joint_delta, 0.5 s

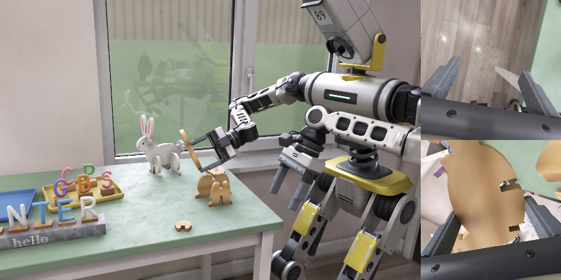R joints 25 65 -57 135 -18 -68 32, 462 -253 906, 95 -8 -32, -21 61 -77, 85. L joints 80 44 -84 125 -118 85 69, 421 114 909, 38 -9 -92, -21 -98 1, 80. Torso joints 369. Base. Camera 967 653 1267, -50 -82 -28, -86 52 2

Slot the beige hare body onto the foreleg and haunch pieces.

R417464364500100461318486 L500500500500499500501500 B500500500
